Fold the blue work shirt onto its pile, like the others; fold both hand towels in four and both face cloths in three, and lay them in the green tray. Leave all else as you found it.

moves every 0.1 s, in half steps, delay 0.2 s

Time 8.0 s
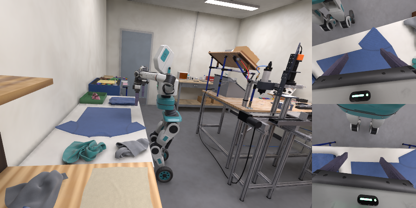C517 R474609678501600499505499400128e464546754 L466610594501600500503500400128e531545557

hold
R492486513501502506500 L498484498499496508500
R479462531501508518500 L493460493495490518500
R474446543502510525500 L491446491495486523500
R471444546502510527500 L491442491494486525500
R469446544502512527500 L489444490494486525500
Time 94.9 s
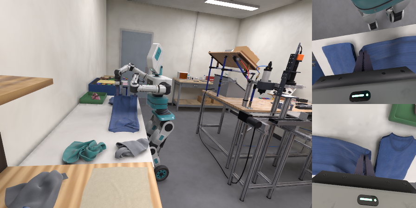C517 R399619696498599511483489598006e427540757 L450619703496596527514527405003e456576613

R497440508506500501500 L499438508510500501500e502470498
R499438510e515476494 L501440510510500501500
R499436510504500501500 L501440510510500501500
R499438510506500501500 L499440510510500501500
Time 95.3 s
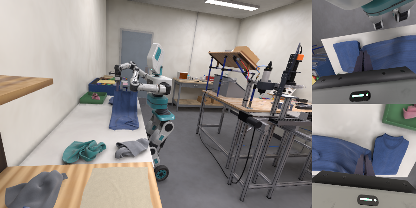C517 R398605697497599515483485597006e430535756 L450605704495593535514536408003e457570612

R496442512 L499440510510500501500
R496440514504500501500 L499438510512500502500
R498438514504500501500 L500440512512502502500
R498436512506500501500 L498440512510500501500
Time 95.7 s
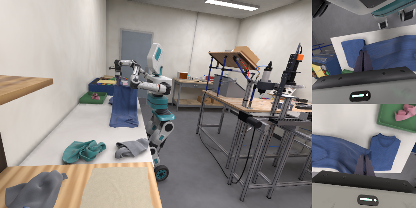C517 R398591700497598517483482597006e432530755 L450592707494590542513543411003e457565612

R496438512506500501500e516474484 L498438512510500501500
R496440514506500501500e525466481 L498438512512500502500
R498440512e527468480 L498438514512500502500
R498438512504500501500e521476481 L498438514512500502500
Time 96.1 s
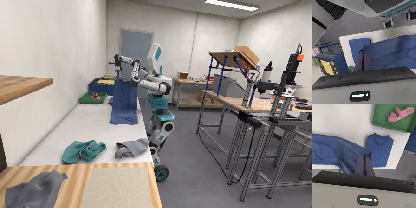C517 R397577703496598521483479596006e436524752 L449578709493587549512550414003e458560614

R498440514506500501500e519476479 L498442514510500501500
R499454510e519478481 L498454512508500501500
R499470506e516484486 L499470508506500501500
R499484504502500500500 L499484504
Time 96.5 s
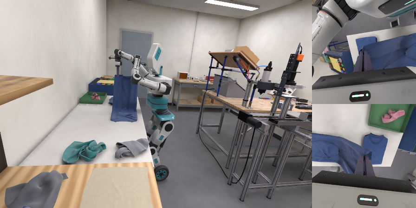C517 R397564705496597524483476596006e441519747 L449565712492583556512556418003e459555616

hold
hold
hold
hold
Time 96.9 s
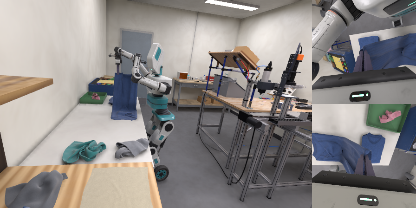C517 R397561706496597525483475595006e442518746 L449562713492582557512558419003e459554617

hold
hold
R497514508 L495514507
R494530515498500500500 L490530515
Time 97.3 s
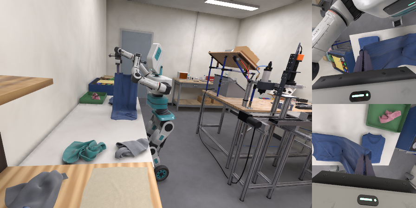C517 R397561706496597525483475595006e442518746 L449562713492582557512558419003e459554617

R491544523 L487542520
R490552525498500502500 L486550524
R493556521498500502500 L489556523
R493558517496500499500 L491558519
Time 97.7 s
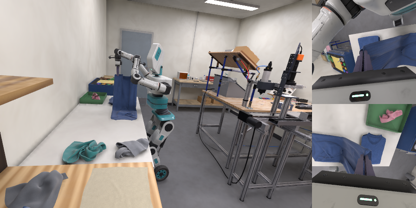C517 R395569710496597524483476596006e440521754 L447569716492582557512558419003e458559618

R494560513 L492558513
R495560507498502500500 L495560509
R497560504496502501500e493514519 L497562504498500500500
R498562502 L500562500
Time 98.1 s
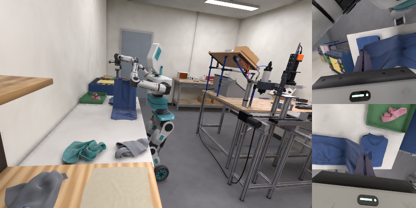C517 R394582713496598522483478596006e438525760 L445582720492582557512558419003e456567618

R500562500496500499500 L500562500496500499500
R501560496494500499500 L501560496494500499500
R503550478492500499500 L503550478494500499500
R508538457490498499500 L508538459492500499500
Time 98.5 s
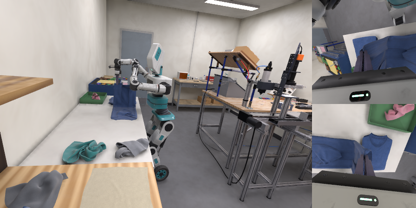C517 R394596713496598519484481597006e436529764 L444596720492583555512556418003e456574616

R510524443492500499500 L510524443492500499500
R511514439494500499500 L509516439494500499500
R509512439494500499500 L509514439494500499500
R509512439492500499500e493498463 L509514437494502499500
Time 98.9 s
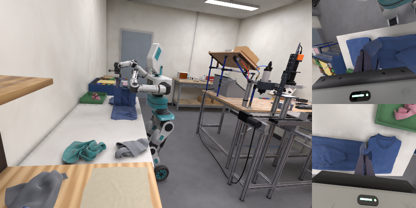C517 R395603704497599513484486598006e433531759 L446604711492586551512552415003e458578607

R511516439492500499500 L509514439494502499500
R509518439492500499500 L509516439494500497500
R509520441490500499500 L509522441492500497500
R508524443490500499500 L508526443492500499500
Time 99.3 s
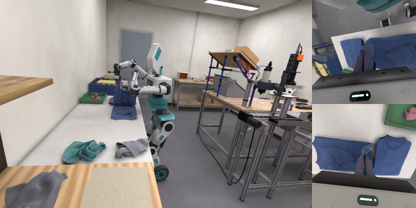C517 R398607690498600508484491598006e431532750 L448607697493588548512548413003e461581597

R508528443490500501500 L510528443492500499500
R508530443490500501500 L508528443492500499500
R508530445488500498500 L508530443492500499500
R508528445488500498500 L508530445492500499500
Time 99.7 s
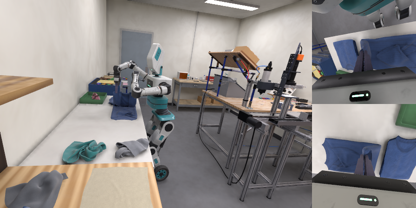C517 R400613677499600502484498599006e428535744 L450613684494590543513544411003e466584587

R508530445488500498500 L508532445494500497500
R508532445490500499500 L508532445494500497500
R508532447490500499500 L506532444492500499500
R508532447490498501500e494514469 L508532447492500499500
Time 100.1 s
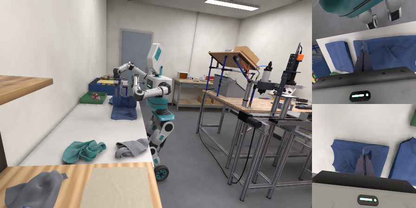C517 R402619665500600494484506599006e425539737 L452619672495592539513540409003e474589578

R508532447490500501500e495514467 L509534449494500499500
R508534447492500499500e493520467 L509536449494500499500
R506536448492500499500 L507536449494500499500
R507536449492500499500 L506536448492500499500
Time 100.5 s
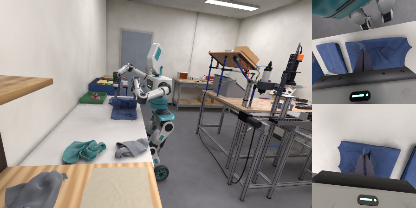C517 R404627653501599487484513598006e424543730 L454627660495594535513535407003e482592570

R507536449490500499500 L507538449492500499500
R507536449490500501500 L507538449494500499500
R507538451492500501500 L507540451494500499500
R507538451492500499500 L507540453494500499500
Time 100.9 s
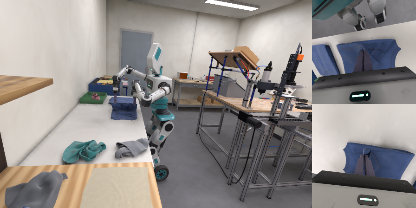C517 R405635641502598481484519597006e423549722 L456635648496595530514531406003e492595563

R507540451492500499500 L507542453494500499500
R507542453492500499500 L507542453494500499500
R507544454494500499500 L507542453494500499500
R506542456494500501500 L508540457494500499500
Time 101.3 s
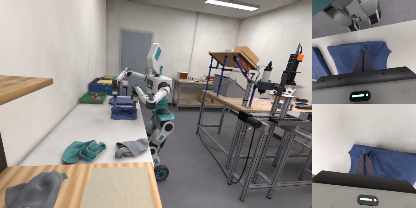C517 R407644630503597476484524596006e423557714 L457644638497596527514527405003e502597559

R505534464494500501500 L505532464494500499500
R501522476 L503522476
R500510488496500499500 L502512488
hold
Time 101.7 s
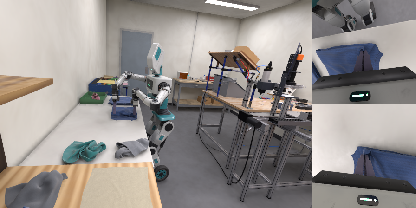C517 R408652622504596473484527595006e424563708 L459652629498597523514523404003e509598556

hold
L500500500498500500500
hold
hold
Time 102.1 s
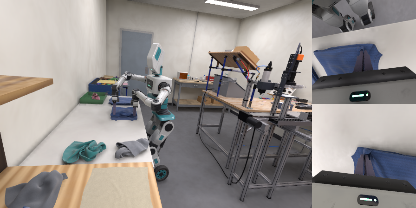C517 R408653621504596472484529594006e424564709 L459653628498597523514523404003e509598556

R500502498502500500500 L500502498502500500500
R501504496 L501504494
R503508494504500501500 L502506488504500501500
R503508494504500501500 L502506486
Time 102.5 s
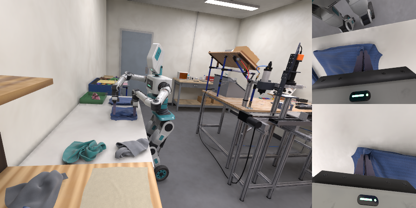C517 R408653620504596472484528595006e424564707 L459654628497597523514523404003e510598556

R503506492504500501500 L504506486504500501500
R501506492504500501500 L504506486504500503500
R501506494504500501500 L502506488
R501504496 L501504492502500500500
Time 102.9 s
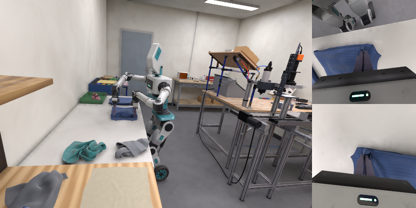C517 R409655619503597476484525596006e426566704 L460655625497596526514526405003e515597554

R500502498
hold
hold
R500500500500500500531 L500500500500500500532
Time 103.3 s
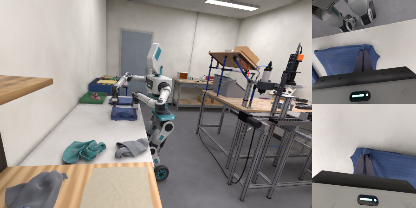C517 R409655618503597477484523596006e426566702 L460656624496596528513528405003e517597554

hold
hold
hold
hold
hold
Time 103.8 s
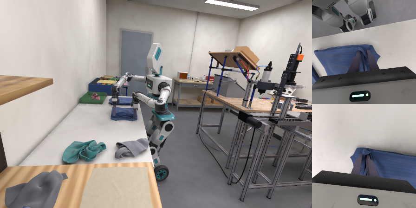C517 R409655618503597477484523596037e426566702 L460656624496596528513528405035e517597554

hold
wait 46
R501488494 L501490492498498500500
R500472486 L505476482494498497500
R500454484 L506460475490502497500e493470493
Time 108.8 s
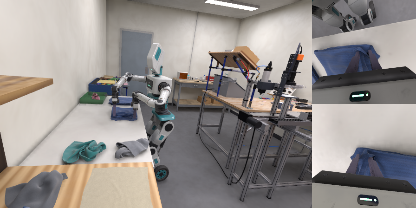C517 R409654618503597477484523596037e426566702 L460655623496596527514527405035e517597553

R502438488502500502500 L504446472488504498500e489468494
R504436501504500501500 L502440472488510500500
R504442515506500501500 L500444474488522500500
R500448528506500501500 L498450475488528500500
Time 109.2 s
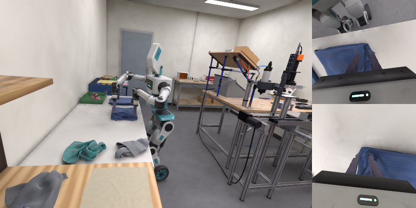C517 R410642616502598478484522596037e429560701 L461644617498598519511519403035e515591552

R502452543508500501500 L493452477488528500500
R504456555508500501500 L491456477488528500500
R505462563508500499500 L489462480490528501500
R506470570508500499500e494458552 L486468482490524501500e475476502
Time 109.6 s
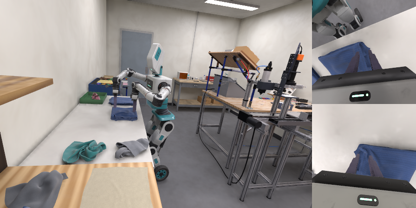C517 R410631625501599483484517597037e428551707 L460633611500599510489510401035e510586553

R505476574506500501500e496458558 L486472484490522501500e479468503
R503480575506500501500e495466560 L486476488490520501500e483466504
R501484575506500499500e496474558 L485482492492520501500e485466504
R501490563506500499500 L489488492494516499500e490472503
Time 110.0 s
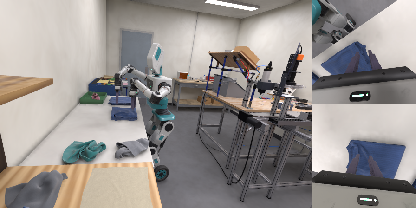C517 R411625641500599488484512598037e427542720 L457626608501600503472503404035e506580554

R502496545 L493492493496510499500e493482503
R502498525 L495494495e498490502
Le500496500
R500500502
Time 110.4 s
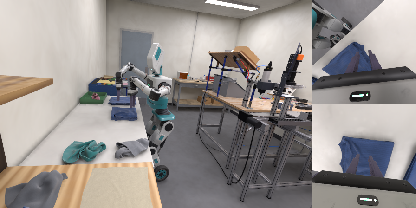C517 R411624651500599490484510598037e426538729 L455624606502600500464500407035e504576554

hold
hold
B500500495
B500500484
B500500470
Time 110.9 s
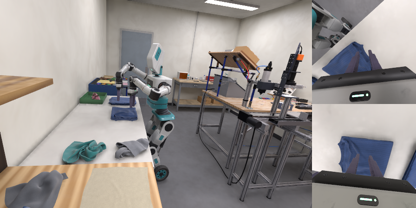C517 R411624652500600490484510598037e426539729 L455624606501600500464500407035e504575555

R500500502 L497500504500502500500 B500500456
R500500502 B500500445
R500500502 B500500437
R500500502 B500500432
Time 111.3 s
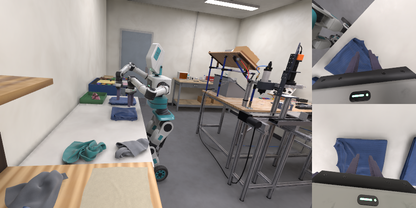C517 R408624664499600490494510599037e432539742 L446624614501600500453500412035e487576558

B500500429
B500500429
B500500433
B500500440
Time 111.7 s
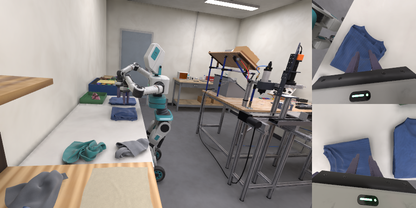C517 R406624689497600491515510598037e446539761 L432624633501600499436500423035e460576570

B500500450
B500500461
R500500498 B500500474
L500500498 B500500488
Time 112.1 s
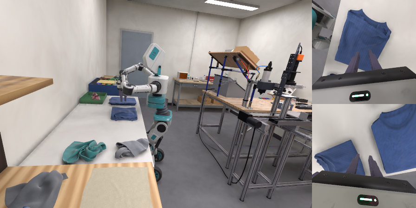C517 R408624710496599491532510594037e459539772 L424624650501600499423500436035e442576582

R499500496 L501500496
R498500498
R500500500
hold
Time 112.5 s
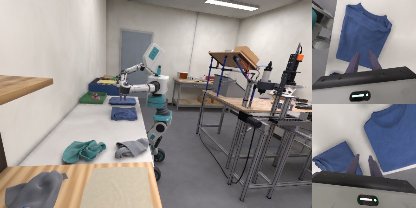C517 R408624713496600491535510593037e460539773 L423624653501600499421500438035e440576583

hold
hold
R508500501500498500509 L498500500500508500510
R516500500502496500500 L494500499500518500500
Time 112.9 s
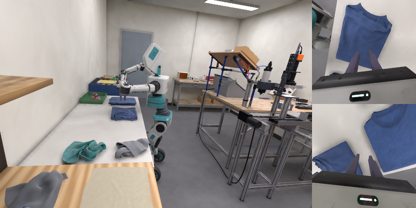C517 R408624713496600491535510593037e460539773 L423624653501600499421500438035e440576583

R522500501502494500500 L492500501500524500500
R526502500502494498500 L492502501500528500500
R528502500502492498500 L490502503500532500500
R528504500502492498500 L490502503500532500500
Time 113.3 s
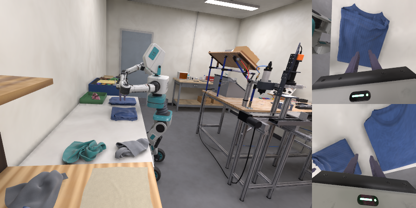C517 R413624714496600493532508594046e462537774 L421624653501600499412500453046e440576583

R526504500502492498500 L490502503500532500500
R524504499504492499500 L490504503500532500500
R524504499504492499500 L490504503500530502500
R526506500502494498500 L487504504500530502500
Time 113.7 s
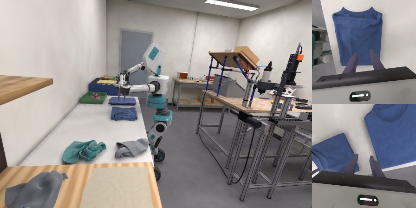C517 R419625714497600495526506596046e463536775 L419625653501600499403501476045e439577584

R526506500502494498500 L487504504500532500500
R524506499502492498500 L489506506500532500500
R523508497502492500500 L489506506500530500500
R523508495502492500500 L487506506500530500500
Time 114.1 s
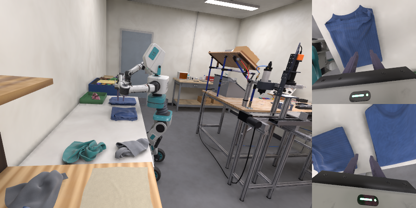C517 R424626714498600497521504598046e464535776 L416626654500600499400500500045e438578586

R523508497502494498500 L487506506500532500500
R523508497502494498500 L487506506502532500500
R523508495502492498500 L487506508502532502500
R521508495504492499500 L487506508500530502500e495496507
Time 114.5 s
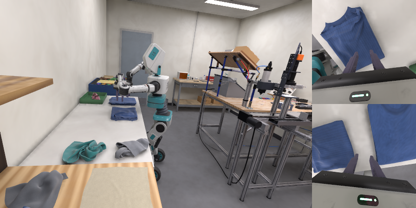C517 R429628713499600498515502599046e464534776 L413627656500600499403501525045e437579588

R519508495504492499500 L489508508500530500500
R519508495502492498500 L489508508500532500500
R519508493500492500500 L487508508498532500500
R519510493498492500500 L486508510498530500500
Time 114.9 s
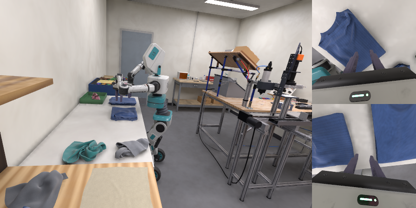C517 R434630712499600501509499600046e464534774 L410629658500600499412500547045e435579589

R518510488496492499500 L488510512498530498500
R518512486494490499500 L488512516496532497500e486492524
R516514484496490499500 L487514522496532497500e484482528
R517516480496490499500e495504493 L486516526496530499500e486488528
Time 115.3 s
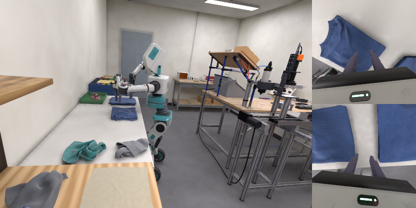C517 R438632709500600498502502600046e463534775 L408631661501600497426503567045e433579594

R517516478496492499500e493500491 L484518526496530499500
R516518476494492499500e491504491 L484518528496530497500
R516520476494490499500e491510491 L485520530496530497500
R516518474496490501500e490510488 L485520534498532498500
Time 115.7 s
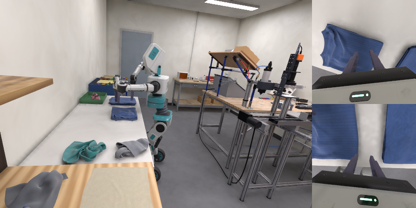C517 R442636705500600495495505600046e462536772 L404635667502600493444507583045e429578602

R516518472496490501500e488510484 L483522536498532500500
R515520470494492499500 L483524536496530499500
R512520471496492499500 L482524538496530497500
R513520469496490499500 L482524538498530498500
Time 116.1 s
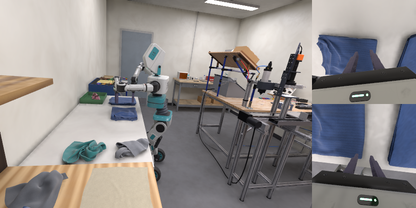C517 R445640699501600491488509599046e459538769 L400640675502599490466510593045e426579611

R512516475496492499500 L487518531498524500500
R507510483496496499500 L491510521498516500500
R503506492498498500500 L494504511500508500500
hold
